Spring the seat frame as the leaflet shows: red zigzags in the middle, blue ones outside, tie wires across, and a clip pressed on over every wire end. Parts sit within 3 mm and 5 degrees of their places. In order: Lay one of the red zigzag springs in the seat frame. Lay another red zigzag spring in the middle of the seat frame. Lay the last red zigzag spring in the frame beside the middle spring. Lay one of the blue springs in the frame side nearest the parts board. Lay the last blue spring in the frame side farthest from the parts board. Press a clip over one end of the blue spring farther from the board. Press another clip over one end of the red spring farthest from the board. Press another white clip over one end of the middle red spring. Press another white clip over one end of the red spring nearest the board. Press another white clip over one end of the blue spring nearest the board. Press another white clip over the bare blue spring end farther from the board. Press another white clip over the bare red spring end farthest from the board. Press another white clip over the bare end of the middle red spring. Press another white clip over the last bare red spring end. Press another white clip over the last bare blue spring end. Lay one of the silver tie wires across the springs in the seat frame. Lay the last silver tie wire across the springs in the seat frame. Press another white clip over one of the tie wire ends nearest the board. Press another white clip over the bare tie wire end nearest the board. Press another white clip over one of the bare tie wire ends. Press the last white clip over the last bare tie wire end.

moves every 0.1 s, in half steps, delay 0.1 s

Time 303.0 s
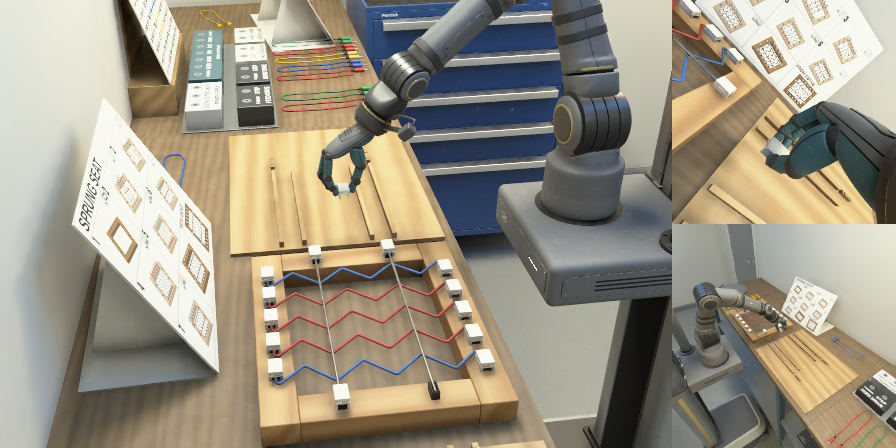C530 R494657546499600502401500487014t513526604i519552605m506552605e584569571

R508496369e477496440
R512496367e471502456
R513496366e462508468
R518500366e453514472
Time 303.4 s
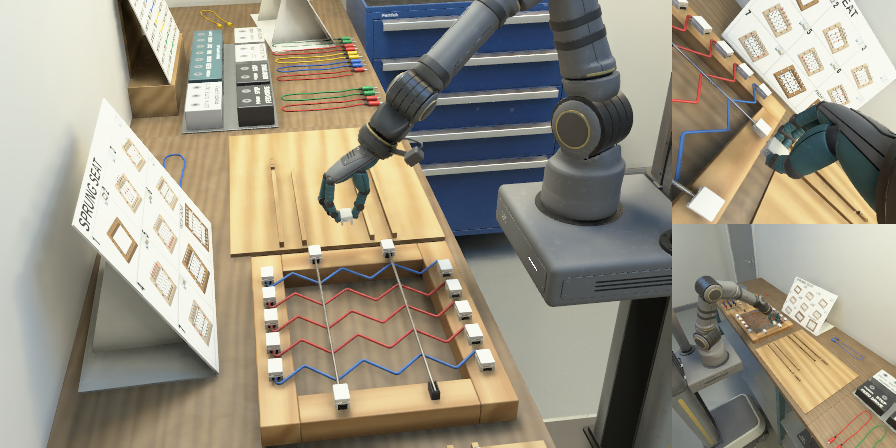C530 R495656523499600502401500487014t513526604i519552605m506552605e579568560

R520500367t500517495
R525502367
R528502368
R531504370
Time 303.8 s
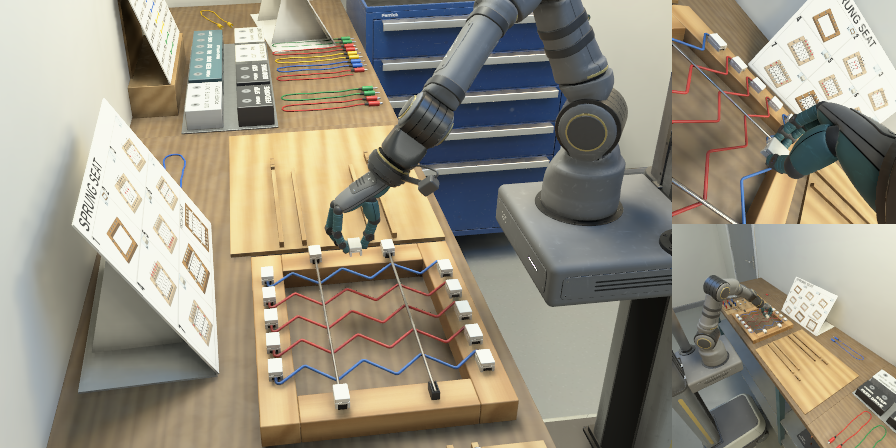C530 R499656500499600502401500487014t512526604i519552605m506552605e571570555

R534504371e445536447
R539506373e447540439
R542508374
R546510377
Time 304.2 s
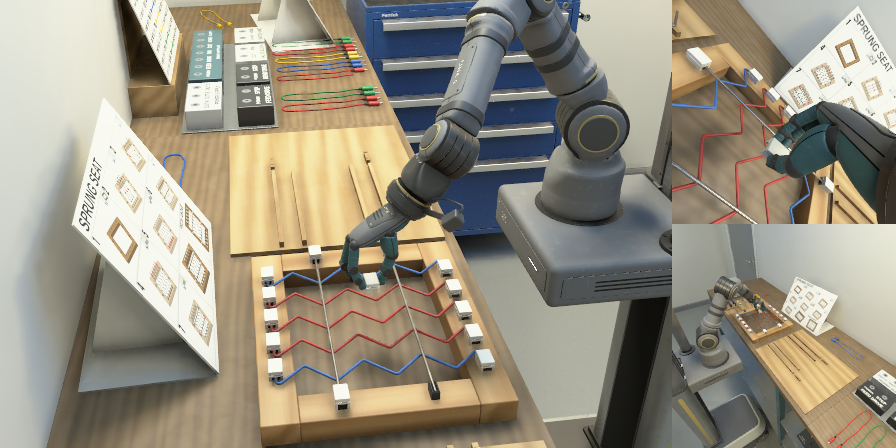C530 R505657477499600502401500487014t512525604i519552605m506552605e561576546

R549510379t502517494i500492497
R551512387
R554514397
R548518413e495544431
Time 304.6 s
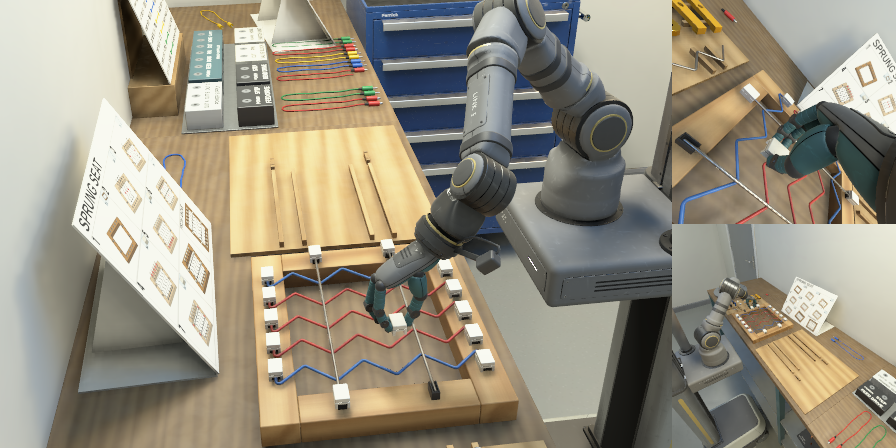C530 R513659456499600502401500487014t512525604i520551605m506552605e556584532

R541520430
R529520452
R519518470t503518494i498493498
R509514487
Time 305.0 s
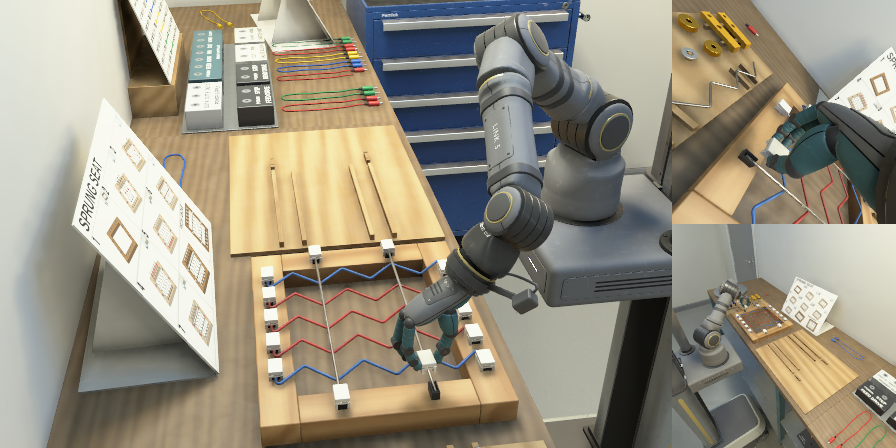C530 R521662442499600502401500487014t512525604i521551605m506552605e556591521

hold
hold
hold
hold
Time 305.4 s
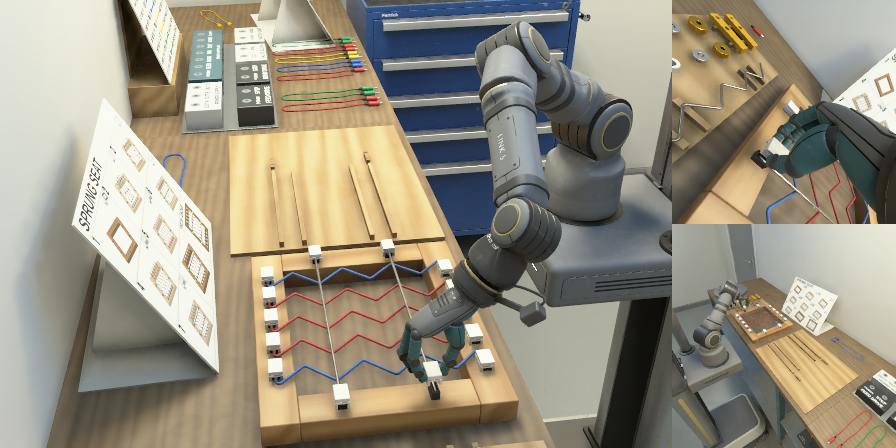C530 R522664440499600502401499487014t512525604i520552605m506552605e556592519

hold
hold
hold
R500498504
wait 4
R503504501
R504508500499502503500
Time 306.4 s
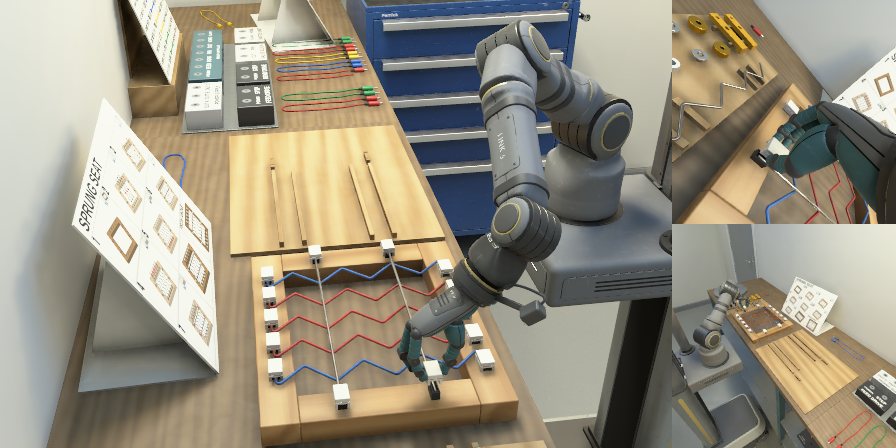C530 R522664441499600502401499487014t512525604i520552605m506552605e556592520

R506510499
R504512500
R502512504498500501500
R499512503498500501500
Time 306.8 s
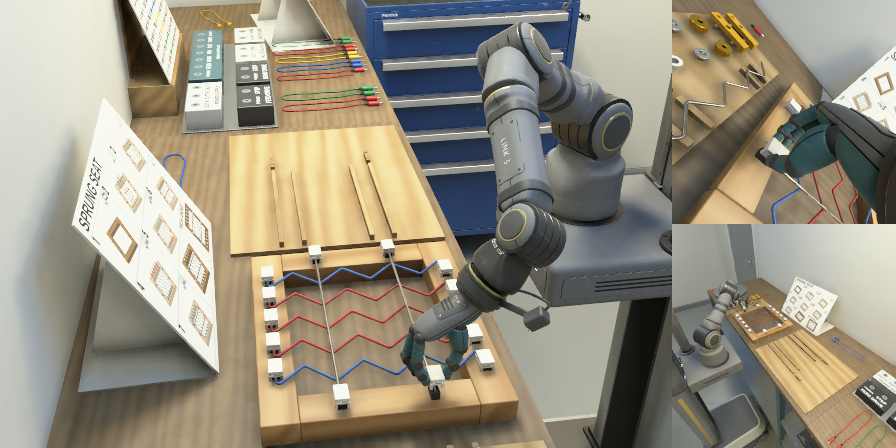C530 R523666440498600501401498488014t512525604i520552605m506552605e556592519

R499512503
R499510503
R499510503
R501510502t503518493i499491497m499492497
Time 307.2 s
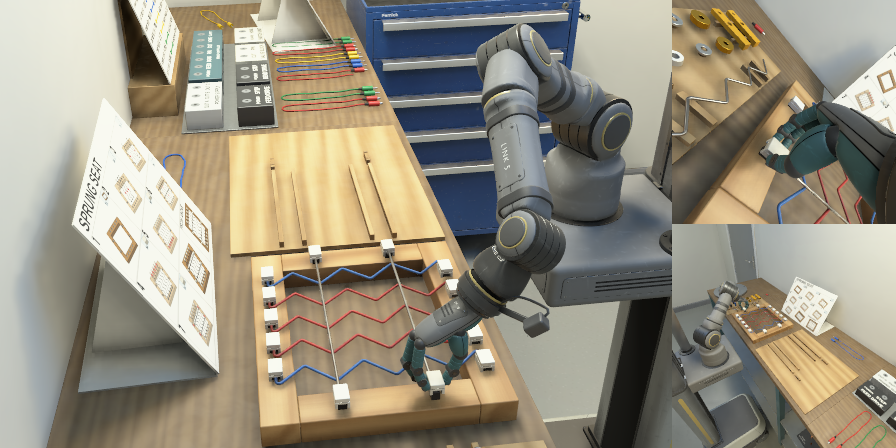C530 R523668440498600501401498488014t512526604i520552605m506552605e556593518

R500510500
R500508500
R500506500
R499508503
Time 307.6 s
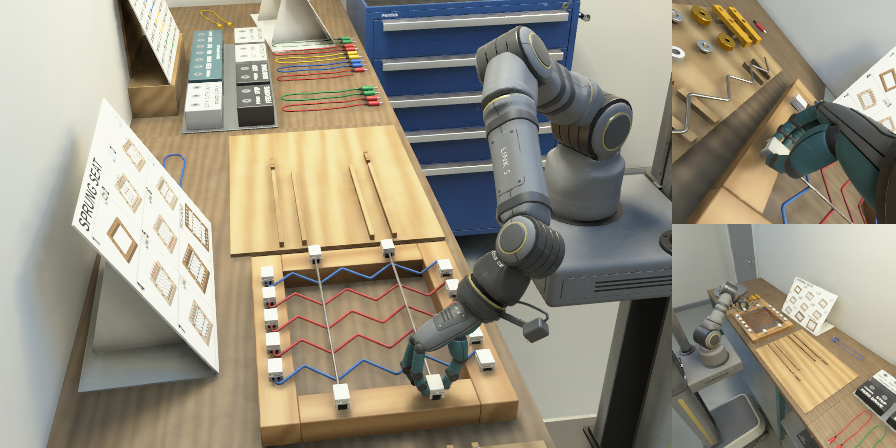C530 R523670440497600501401498488014t513526604i520552605m506552605e556593518

hold
R500506500
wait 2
R500500500t503514496i499493498m499493498
R500492500t501505499i499497499m500497499
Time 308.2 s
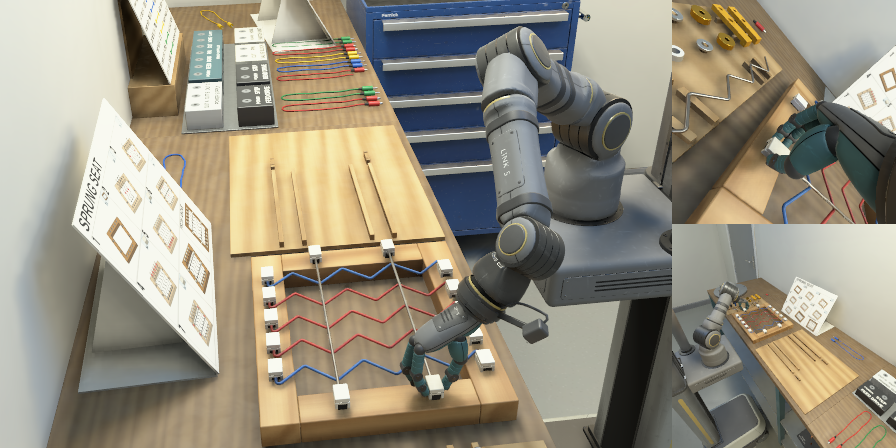C530 R523670440497600501401497488014t513526604i521552605m505552605e556594518

R503476501t500499500i500501500m500501500
R505458502t500499500i500501500
R514436506498500501500t500499500i500502500m500502500
R529426512t500497500i500503500m500503500e516464523
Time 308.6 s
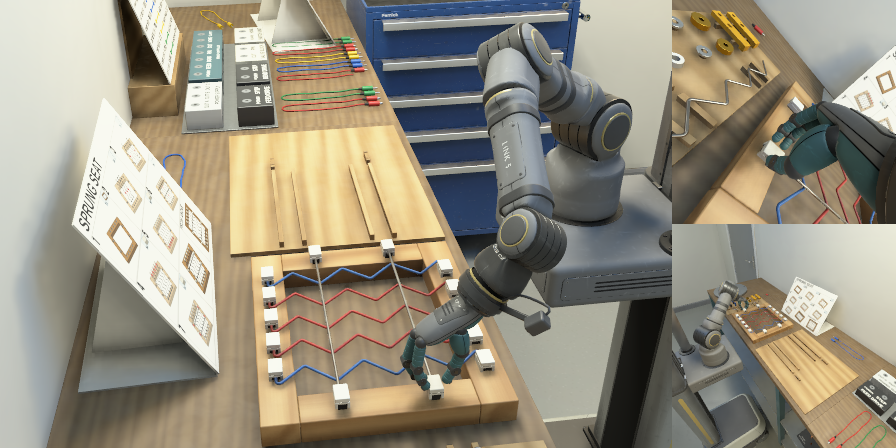C530 R523666440498600501401498488016t513525604i521553605m505554605e557592519

R547426517t500493500i500507500m500507500e522458527
R566432521e529456526
R586440524e538454526
R598450527m500502500
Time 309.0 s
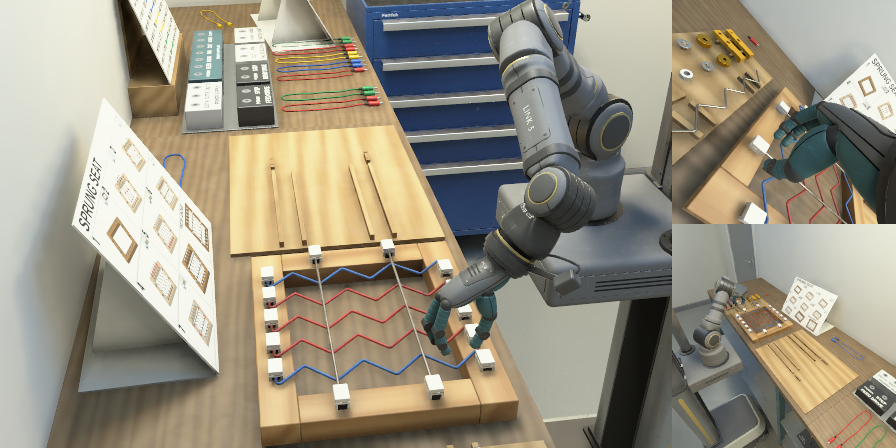C530 R532654443497600500401497488028t512519604i521559605m505560605e560585523

R598462527
R591472526
R576482522
R561486519
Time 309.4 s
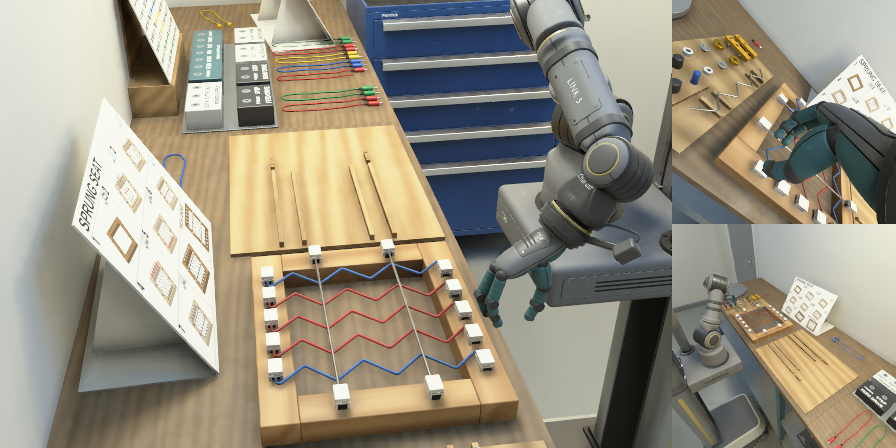C530 R549647447497600500401497488030t512518604i521560605m505561605e568578527

R542490512
R527492509
R513498507
R504498504
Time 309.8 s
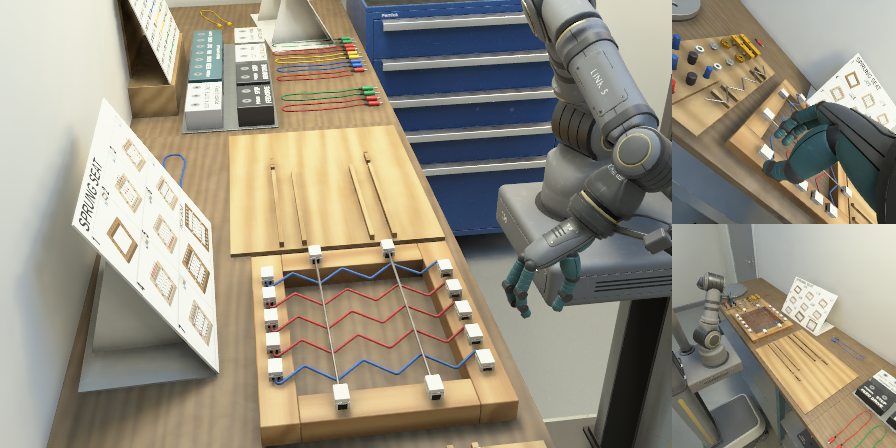C530 R556646449497600500401497488030t512518604i521560605m505561605e572575528

hold
hold
hold
hold
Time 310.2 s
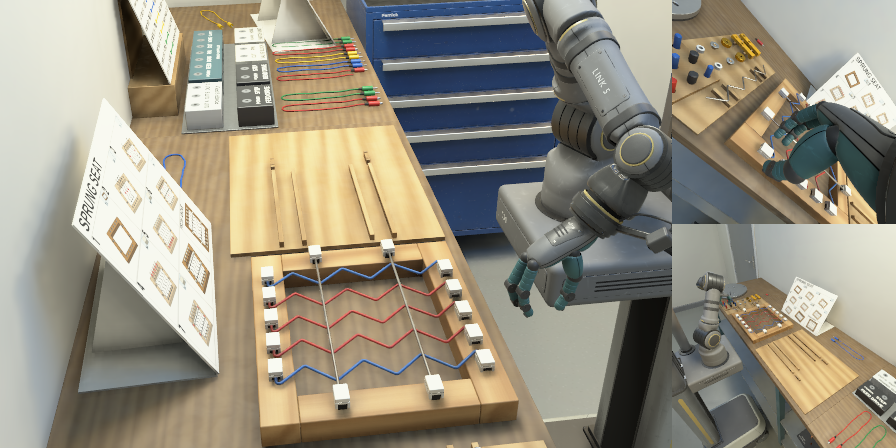C530 R557646449497600500401497488030t512518604i521560605m505561605e572575528

hold
hold
hold
hold
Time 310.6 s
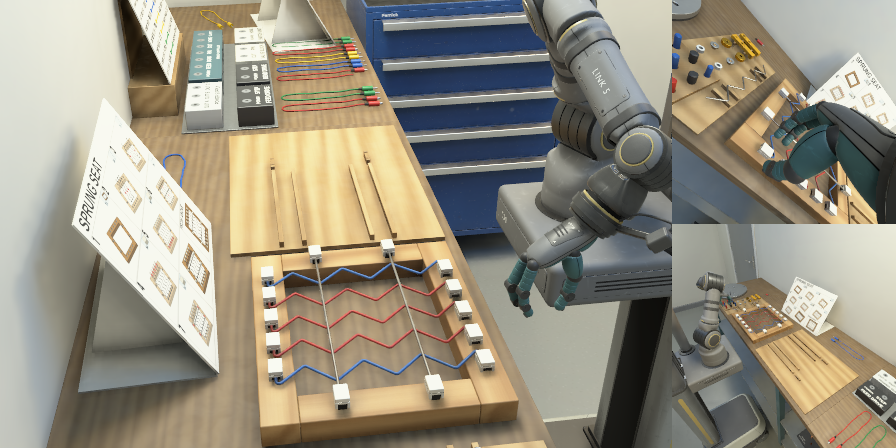C530 R557646449497600500401497488030t512518604i521560605m505561605e572575528

done
